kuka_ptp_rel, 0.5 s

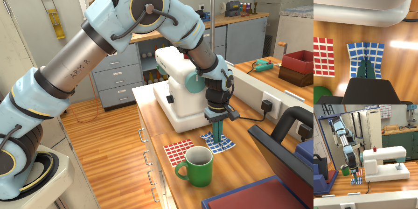R joints 48 50 19 95 -23 39 -63, 629 -461 13, 0 0 -100, 71 -71 0, 2. Torso joints 718. Camera 49 -609 525, 72 48 -50, 49 -86 -13

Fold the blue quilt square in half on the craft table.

PTP_REL {A1 0.02, A2 -2.66, A3 -0.10, A4 1.91, A5 -0.24, A6 -1.27, A7 0.58}
GRIP(0.0)
